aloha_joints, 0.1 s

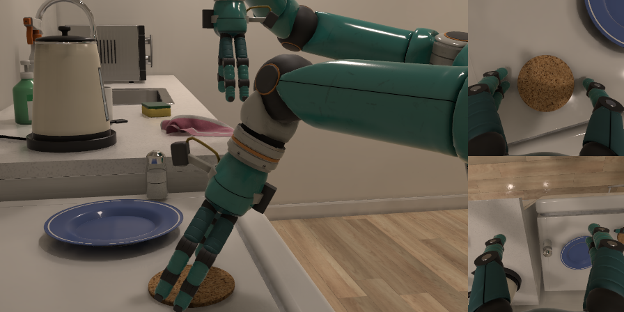R joints 115 64 -53 88 -81 115 144, 534 -207 195, 0 0 -100, 0 100 0, 126, tips 0 -75 146, 12 74 147, -12 74 147. L joints 101 60 -67 97 -111 73 -48, 641 142 22, 44 -10 -89, -34 -94 -6, 119, tips 0 69 146, 12 -67 146, -12 -67 146. Torso joints 382. Camera 695 717 286, -18 -96 -22, -98 18 0
[1.768, 1.049, -1.162, 1.694, -1.939, 1.271, -0.846, 0.94, 0.000, 0.069, 0.146, 0.012, -0.067, 0.146, -0.012, -0.067, 0.146, 2.012, 1.110, -0.921, 1.531, -1.408, 2.005, 2.513, 1.00, 0.000, -0.075, 0.146, 0.012, 0.074, 0.147, -0.012, 0.074, 0.147, 0.382]

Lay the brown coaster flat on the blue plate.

[1.765, 1.049, -1.163, 1.694, -1.942, 1.268, -0.845, 0.95, 0.000, 0.069, 0.146, 0.012, -0.068, 0.146, -0.012, -0.068, 0.146, 2.012, 1.110, -0.921, 1.531, -1.408, 2.005, 2.513, 1.00, 0.000, -0.075, 0.146, 0.012, 0.074, 0.147, -0.012, 0.074, 0.147, 0.382]
